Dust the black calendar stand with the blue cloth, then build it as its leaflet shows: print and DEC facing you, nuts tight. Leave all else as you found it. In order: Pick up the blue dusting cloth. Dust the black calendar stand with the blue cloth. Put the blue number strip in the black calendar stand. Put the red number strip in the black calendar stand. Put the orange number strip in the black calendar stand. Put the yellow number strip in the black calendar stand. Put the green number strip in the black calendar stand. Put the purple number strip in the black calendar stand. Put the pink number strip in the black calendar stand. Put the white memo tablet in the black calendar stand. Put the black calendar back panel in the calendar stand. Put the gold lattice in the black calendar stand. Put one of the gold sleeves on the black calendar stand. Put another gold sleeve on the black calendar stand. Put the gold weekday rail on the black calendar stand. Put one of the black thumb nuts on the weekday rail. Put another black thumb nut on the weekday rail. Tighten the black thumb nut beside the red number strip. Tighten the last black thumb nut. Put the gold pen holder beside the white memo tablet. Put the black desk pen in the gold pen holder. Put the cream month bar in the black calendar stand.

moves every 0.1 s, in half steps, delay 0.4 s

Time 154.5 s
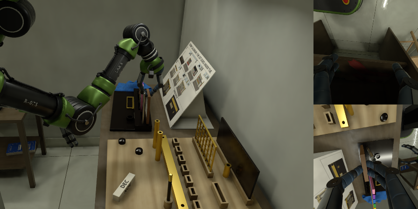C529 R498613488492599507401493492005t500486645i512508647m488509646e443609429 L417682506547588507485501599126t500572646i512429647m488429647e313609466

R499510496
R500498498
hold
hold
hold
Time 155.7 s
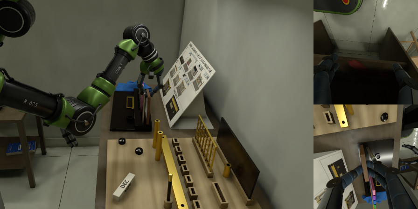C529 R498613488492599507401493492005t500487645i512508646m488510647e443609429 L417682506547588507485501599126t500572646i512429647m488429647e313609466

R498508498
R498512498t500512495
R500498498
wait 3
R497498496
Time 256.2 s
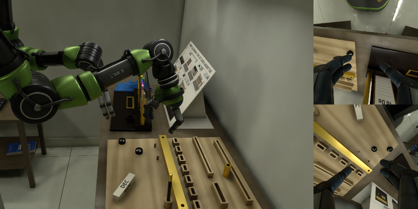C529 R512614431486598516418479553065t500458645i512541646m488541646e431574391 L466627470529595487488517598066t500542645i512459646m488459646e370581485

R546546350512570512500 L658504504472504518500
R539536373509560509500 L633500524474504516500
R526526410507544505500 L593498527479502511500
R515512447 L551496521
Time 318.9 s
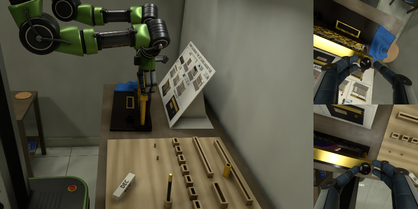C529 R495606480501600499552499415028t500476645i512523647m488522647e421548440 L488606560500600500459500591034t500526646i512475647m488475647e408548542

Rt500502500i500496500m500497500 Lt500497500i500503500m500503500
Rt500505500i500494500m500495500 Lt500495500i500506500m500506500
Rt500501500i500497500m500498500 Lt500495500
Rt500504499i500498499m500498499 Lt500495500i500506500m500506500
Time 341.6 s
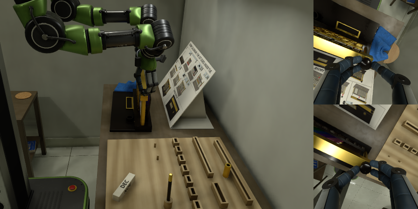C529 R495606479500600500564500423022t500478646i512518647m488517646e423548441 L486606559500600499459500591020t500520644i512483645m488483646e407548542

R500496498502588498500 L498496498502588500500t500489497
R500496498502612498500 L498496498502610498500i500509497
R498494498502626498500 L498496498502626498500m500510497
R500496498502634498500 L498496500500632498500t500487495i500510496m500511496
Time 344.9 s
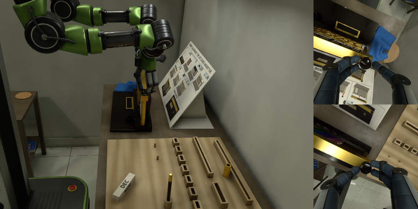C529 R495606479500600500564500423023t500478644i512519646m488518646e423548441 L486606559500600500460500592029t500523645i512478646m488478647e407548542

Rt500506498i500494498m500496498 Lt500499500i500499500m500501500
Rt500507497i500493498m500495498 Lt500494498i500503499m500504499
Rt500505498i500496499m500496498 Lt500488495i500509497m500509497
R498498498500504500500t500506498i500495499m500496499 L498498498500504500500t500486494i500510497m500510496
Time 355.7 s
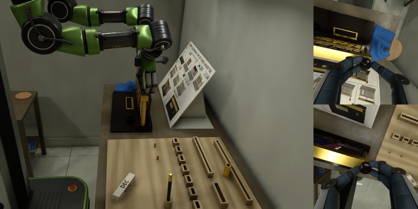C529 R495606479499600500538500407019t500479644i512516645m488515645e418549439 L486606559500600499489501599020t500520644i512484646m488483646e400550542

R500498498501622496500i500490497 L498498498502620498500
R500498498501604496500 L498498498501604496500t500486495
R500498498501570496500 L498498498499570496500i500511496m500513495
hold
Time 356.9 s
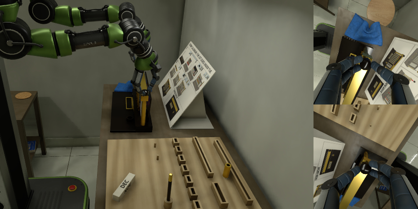C529 R495606479500600501422501437018t500480644i512516646m488515646e401552435 L486606559500600500592500540019t500520645i512485646m488483646e384552542

hold
Rt500510497i500492497m500492497 Lt500489496i500508497m500510496
R499498496500492500500t500503499i500497499m500497499 L497496496500492500500t500496499i500503499m500503499
R500498498498456500500t500499500i500501500m500501500 L497496496500456500500t500501500i500499500m500499500
R500496498498414502500t500498500i500502500m500502500 L500496498500414500500t500502500i500498500m500498500
R500498498498378500500 L500496498500380500500t500502500i500497500m500497500
R500498498500360500500 L500498498500362500500
R498498500502354500500 L498496500502356500500
R498496500502354502500 L498496500502354500500
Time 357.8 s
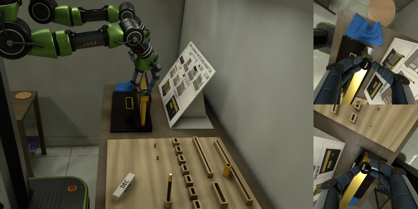C529 R495606479500600500425500433021t500478644i512517646m488516646e402552435 L486606559500600500589500545021t500521645i512485646m488483646e384552542

R498496500502352502500 L498496500502354500500t500499499
R500498500502360502500 L500498498502360502500
R500498500502398502500t500502499 L500498498502398502500
R498498500503440504500 L500498500502440502500
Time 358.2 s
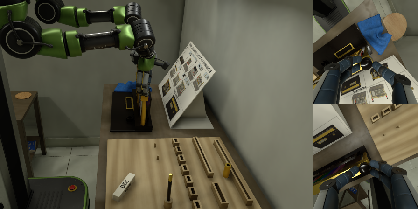C529 R495606479500600498494499400024t500476644i512518646m488517646e413550437 L486606558500600498533502595026t500524645i512482646m488480646e395551542

R498498498500476502500
Rt500502500
hold
R498498498 Lt500499500
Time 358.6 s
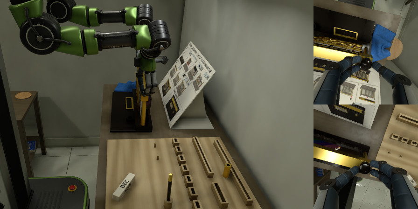C529 R496606479501600500556499417024t500476644i512518646m488517646e422548440 L486606558501600499469501595025t500523644i512482646m488480646e404549542

Lt500500501i500497500m500498500
Li500496500
Lt500501501
L500500500
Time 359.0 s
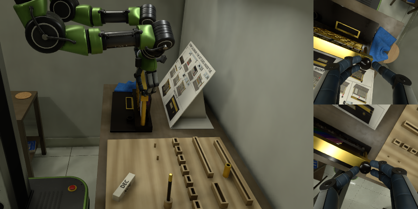C529 R495606479500600500564500423023t500477644i512518646m488517646e424548441 L486606558500600500459500591025t500523644i512482646m488480646e406548542

hold
hold
hold
Rt500498501i500499501m500499501 Lt500496500i500503500m500503500
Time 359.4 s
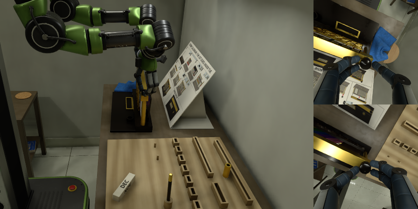C529 R495606479500600500564500423023t500477644i512518646m488517646e424548441 L486606558500600500459500591028t500523645i512478646m488478646e406548542

Rt500504499i500497499m500497499 Lm500504500
Rt500510497i500492497m500492497 Lt500495500i500504500
Rt500516495i500488496m500489496 Lt500501500i500504500m500504500
Ri500490496 Lt500497499i500501500m500501500
Ri500489496 Lt500491497i500504499m500505499
Rt500514495m500491497 Lt500484494i500508497m500509497
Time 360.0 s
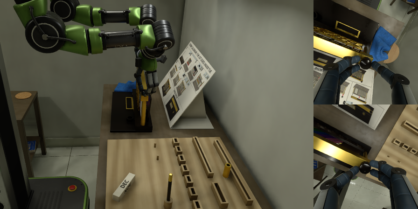C529 R495606479500600500564500423022t500477644i512517646m488516646e424548441 L486606559500600500459500591024t500521646i512480646m488481646e407548542

Lt500483493i500510496m500511496
R500498498500504500500 L500498498500504500500t500483493i500512496m500512495
R500498500500526500500 L500496498500528500500
R500498500500556500500 L498496498500556500500t500484494
R500498500500588500500 L498496498500588500500m500511496
R500496500502612498500 L498496498500610500500
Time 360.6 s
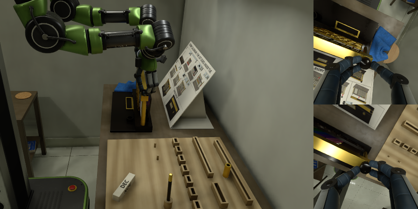C529 R495606479500600500564500423019t500479644i512516646m488514645e424548441 L486607559500600500459500591019t500519645i512482646m488483646e406548542

R498496500502626498500 L498496498500626500500
R498496500502632498500 L498496498500632500500
R498498500502634498500 L498496498502634498500
R498498500502632498500 L498496498502632498500
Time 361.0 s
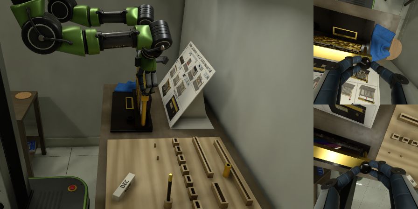C529 R496606479499600499545500411019t500479644i512516646m488515645e421549440 L486607559500600500481500598019t500519644i512483646m488483646e403549542

R498498500502620498500 L496496501501622496500
R498498498502602498500 L496496501501604496500
R498498498502570498500 L498496500499572496500
hold
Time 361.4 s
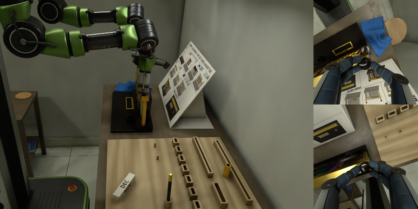C529 R496606479499600499468499405019t500479644i512516646m488515645e407551436 L486607559498600499555501583019t500518644i512483646m488483646e389552542

hold
hold
hold
R498498498
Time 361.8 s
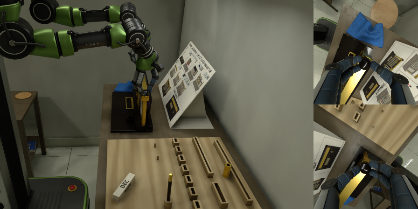C529 R496606479499600500425500434019t500479644i512516646m488515645e402552435 L486607559499600500590500544018t500518644i512483646m488483646e384552542

Rt500510497i500492497m500492497 Lt500489496i500509497m500509497
Rt500503499i500497499m500497499 L496496501t500496499i500503499m500503499
R498498498500492500500t500499500i500501500m500501500 L496496501500492500500t500501500i500499500m500499500
R498498500500456500500t500498500i500502500m500502500 L498496500500456502500t500502500i500498500m500498500
R500498500498412500500t500499500 L498496502500414502500t500502500i500498500m500498500
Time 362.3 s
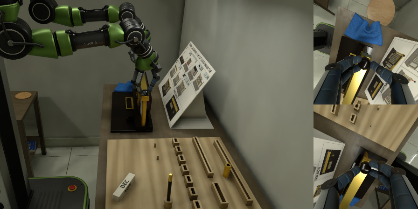C529 R496606479500600500422500437019t500479644i512516646m488515645e402552435 L486607559500600500592500540019t500518644i512482646m488483646e384552542

R500498500500378500500 L498496500500380500500
R500500500500362500500 L500496498502362500500
R498498500502356500500 L500498498502356500500i500499500
R498496500502354502500 L500496500504354499500
R498496500502352502500 L500498500502354500500
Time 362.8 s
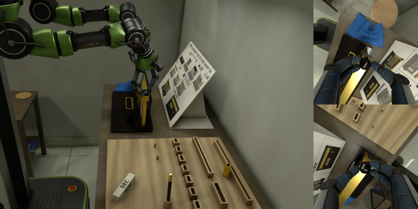C529 R495606479500600500434499424023t500477644i512518646m488517646e403552435 L486606559499600499583501555024t500521645i512480646m488480647e386552542

R500498500502360502500t500501499 L500498500502362502500
R498498500502398502500t500501500 L498498498502398502500
R498498500502440502500
hold
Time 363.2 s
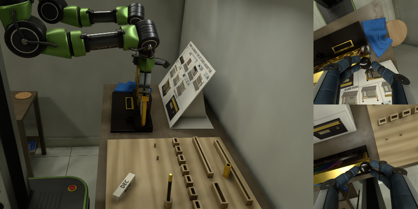C529 R496607479500600499504499400023t500477644i512518646m488517646e413550438 L486606559500600499523501597025t500521645i512479646m488480646e395551542

Lt500500499
Rm500499500
hold
Rt500501501i500502501m500502501 L500498500t500498501i500503500m500504500
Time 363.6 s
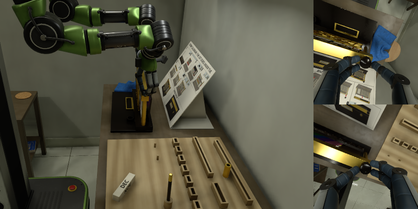C529 R496607479500600500563500422023t500477644i512518646m488517646e423548441 L486607559500600500461500592025t500521645i512479646m488480646e406548542

Rt500502501 Li500504500
Lt500502501i500499500m500499500
Rt500503499i500496499m500496499 Lt500498499i500502499m500502499
Rt500509496i500491497m500491497 Lt500491496i500507497m500507497
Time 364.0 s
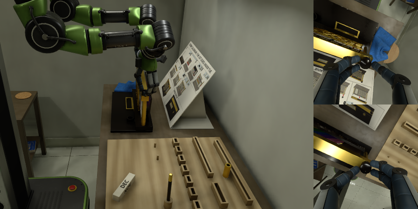C529 R496606479500600500564500424023t500477644i512518646m488517646e424547441 L486606558500600500460500592026t500522644i512479646m488480646e406548542

Rt500515494i500487496m500487496 Lt500485494i500512496m500512496
R498498498500504500500i500489496m500489496 L498498498500504500500t500489497i500509498m500509498
R498496498498528500500t500514495i500488496m500489496 L496498499500526500500t500490497i500509498
R500496498498556500500m500489496 L494498499500554500500
R500496498498588502500 L494498499498586500500
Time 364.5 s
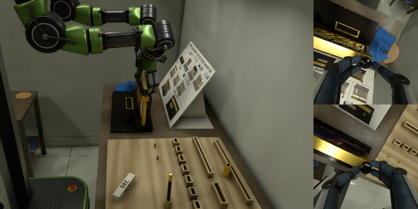C529 R496606479500600500564500423021t500479645i512518646m488517646e424547441 L486606559500600500460500592022t500520645i512481646m488483646e407548542

R498496498500612500500 L494498499498610500500t500488496i500511496m500509496
R498496498500626500500 L494498499500626500500t500487495i500512496m500511496
R498496498502632498500 L494498499502632498500t500486495i500513496
R500496498502634498500 L496498499502636498500m500511496
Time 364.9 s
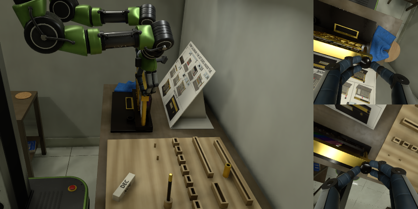C529 R496607479499600499551500414019t500480644i512516646m488515646e421549440 L486606559500600500475500597019t500519644i512482646m488484646e403549542

R500496498502634498500 L496498501502634498500
R500496498502622498500 L496500501502622498500
R498496498502604498500 L496500503501604496500
R498496498501570496500 L496500503501570496500
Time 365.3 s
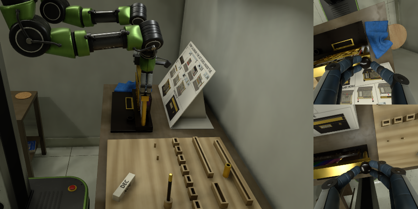C529 R496607479498600499496499400019t500480644i512516646m488515646e413550437 L486606558499600499531501595018t500519644i512483646m488485646e394551542

R498496498501540496500
L496500503500516498500
hold
hold
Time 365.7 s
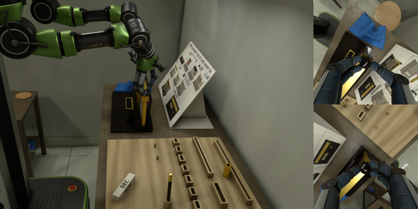C529 R496606479498600500435499424019t500479644i512516646m488515646e404552436 L486606558499600500584501555018t500519644i512483646m488485646e385552542

hold
R500498498498500500500 L498498500
hold
hold
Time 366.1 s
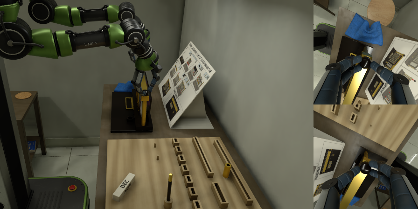C529 R496606479500600501423501437019t500480644i512516646m488515646e402552435 L486606558500600500592500540018t500519644i512483646m488485646e384552542

hold
hold
hold
hold
L498498500
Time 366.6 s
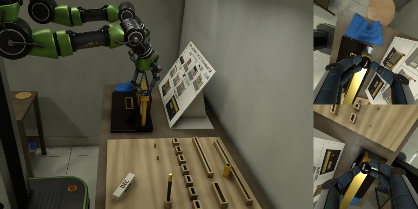C529 R496607479499600501423500437019t500480644i512516646m488515646e402552435 L486606558500600500592500539018t500519644i512483646m488485646e384552542

Ri500491497 Lt500487495
Rt500507498i500495499m500495499 Lt500494498i500506498m500505498
Rt500499500i500501500m500501500 L496500503t500501500i500499500m500499500
R498496498500472500500t500498500i500501500m500501500 L496500503500472500500t500502500i500498500m500498500
R500496498498430500500t500498500i500502500m500502500 L499500504500430502500t500503500i500497500m500497500
R500498500500390500500 L498500502500390502500i500498500
R500498500500368500500 L500500500500368500500
R498500500502358500500 L500500500502358500500
R498498500502354500500 L500498500504354499500
R498498500502354502500 L500496500504352499500t500499500
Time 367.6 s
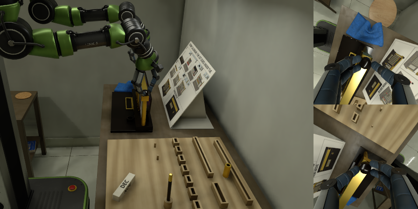C529 R496606479499600500431500428023t500477645i512517646m488517646e403552435 L485606558499600500586501550023t500522644i512481646m488482646e384552542

R498498500502354502500 L500496498502354500500t500498500
R500496500502382502500 L500498498502382502500
R498496500500424502500 L498498498502424502500i500499500
R498496500500464502500
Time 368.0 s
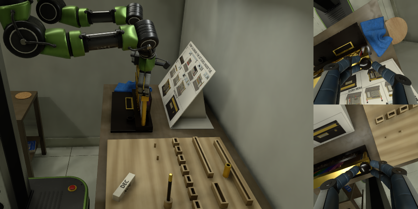C529 R496607479500600499507499400025t500476645i512518646m488518646e415550438 L485607558500600499521501598026t500523644i512480646m488481646e397551542

hold
Lt500498500
hold
Rt500501500i500502500m500503500
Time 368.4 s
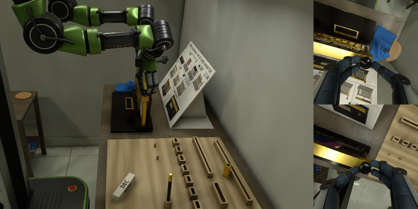C529 R496606479500600500560500420024t500477645i512518646m488518646e423548440 L486606558501600500465501594025t500522645i512480646m488481646e405549542

Rt500502500 Lt500498499
Rt500503501i500498500m500498500 Lt500501500i500505500m500503500
Rt500498501i500500501m500500501 Lt500497499i500503499
Rt500504499i500495499m500495499 Lt500491497i500508497m500507498
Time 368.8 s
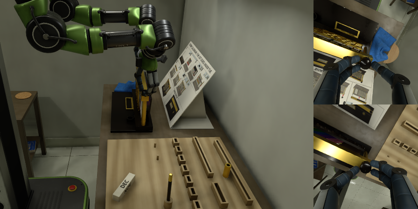C529 R496606479499600499564500423024t500477644i512519646m488518646e424547441 L485606558500600500459500591024t500521645i512479647m488481646e406548542

Rt500511496i500491497m500492497 Lt500484494i500511496m500511496
R498500498t500517493i500486495m500486495
Rt500516494 Lt500485495m500511496
R500498498500506500500 L498498498500506500500i500510497
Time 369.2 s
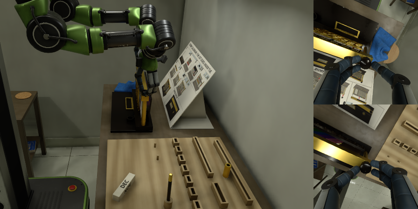C529 R496606479499600499564500423024t500477645i512519647m488519647e424547441 L486606558500600500459500591022t500521645i512481646m488482646e406548542

R500500498500530498500t500514495 L498498498498528500500
R500500498500558498500 L498498498498558500500
R500500498500590498500 L498498498498590500500
R500498498502614498500 L498498498500614500500
R500498498502628498500 L498498498500626500500
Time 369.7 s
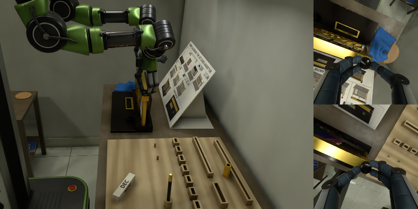C529 R496606479499600499564500423018t500480644i512516646m488515645e424547441 L486606558500600500460500592019t500519644i512483646m488483646e406548542

R500498498502634498500 L498498498500632498500
R500498498502634498500 L498498498500634498500
R500498498502632498500 L498498498502632498500
R500500498502620498500 L498498498502620498500
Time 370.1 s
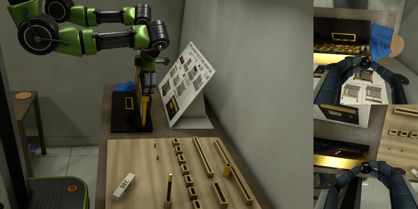C529 R496606479499600499521499402018t500480644i512516646m488516645e415550438 L486606559499600499507501600019t500519644i512483646m488483646e397551542

R500500498502602498500 L496500499501602496500
R500500498501568496500 L496500501501568496500
hold
hold
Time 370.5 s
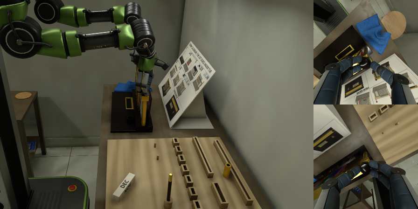C529 R496606479498600499459499409018t500480644i512516646m488516646e407551436 L486606558498600499564502577019t500519644i512483646m488483646e389552542

hold
hold
hold
R498498500500500500500
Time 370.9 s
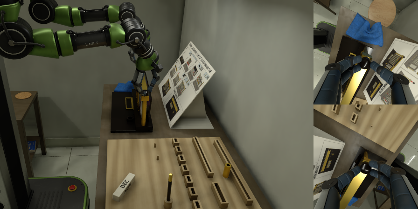C529 R496606479499600501424500436018t500480644i512516646m488516646e402552435 L486606558500600501591500542018t500518644i512483646m488483646e384552542

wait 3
R500500498t500511497i500491497m500491497 Lt500489496i500508497m500509497
R500500498498492500500t500504499i500496499m500497499 L496500501498492502500t500496499i500503499m500504499
R500500498498456500500t500499500i500501500m500501500 L498498500498456502500t500501500i500499500m500499500
R500500500498414500500t500498500i500502500m500502500 L498498502498414502500t500502500i500498500m500498500
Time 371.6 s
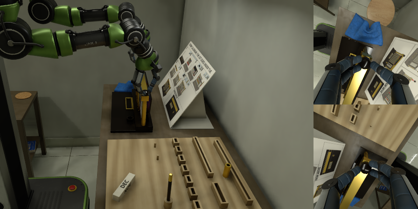C529 R496606479500600501422500437018t500480644i512516646m488516646e402552435 L486606558500600501592500540018t500518644i512483646m488483646e384552542

R500500498500380500500 L498500500500380500500i500498500m500498500
R500500500500362500500 L498500500502362500500
R500498500502356500500 L500498498504356499500
R498496500502354502500 L500496500504354499500
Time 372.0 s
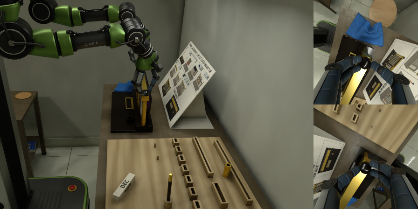C529 R496606479499600499434499425022t500478644i512517646m488517646e404552435 L485606558499600499583502555022t500521644i512482646m488482646e385552542

R498496500502352502500 L500496500502354500500
R500498498502360502500t500501499 L500496500502362500500
R500498500502398502500 L500496498502398502500
R498498500502440502500
